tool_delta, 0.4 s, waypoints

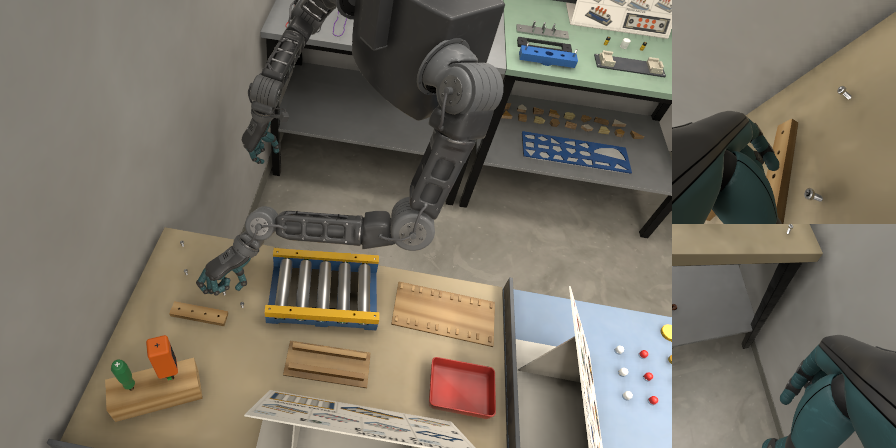R -137 1127 1171, 37 90 21, -79 43 -45, 23, tips 15 20 124, 15 73 126, 6 43 74, -10 40 66. L -216 1174 718, 1 96 -29, 92 11 37, 36, tips 15 -9 118, 16 -77 109, 6 -43 75, -10 -40 66. Base. Camera 1211, 5 78 63, 100 -6 0

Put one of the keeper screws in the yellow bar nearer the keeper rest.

R500500500500500500501t500500500i500500500m500500500r500500500 L504501509500500500479t502482488i501510499m500500501r500500500 B500500500
